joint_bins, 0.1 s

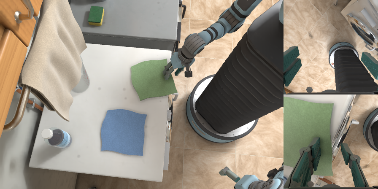R joints 3 6 109 0 -98 115, 374 -262 15, 25 -10 -96, -88 40 -27, 45. L joints 67 0 45 0 -112 0, 552 212 207, 0 0 -100, 0 -100 0, 120. Torso joints 445. Camera 741 -7 963, -20 -26 -95, -78 63 -1

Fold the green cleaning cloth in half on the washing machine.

111 123 134 117 157 128 95 128 128 128 128 128 128 255 128
